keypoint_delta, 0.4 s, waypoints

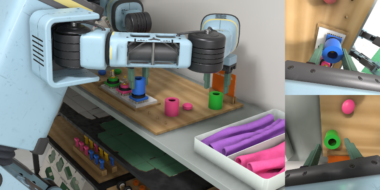R 251 526 1348, 0 100 1, -76 0 65, 63. L -12 520 1369, 1 100 0, -77 1 -63, 47. Base. Camera 612, 0 38 92, 100 0 0

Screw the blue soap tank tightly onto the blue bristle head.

R500500500 L500502500550500461449500540 B500500500
